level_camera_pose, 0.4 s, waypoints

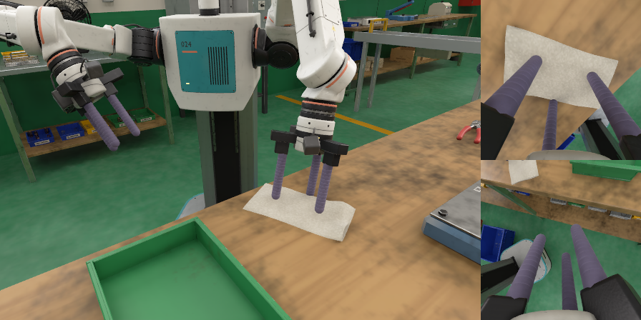R -247 249 585, 52 82 -24, 0 -29 -96, 50. L 110 355 519, -16 95 -25, -99 -15 6, 85. Camera 1198, -1 46 89, 100 3 0
R438562396552582476500471404050 L528589380484595475401485506085

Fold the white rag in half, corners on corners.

L527589379483595474401484506085
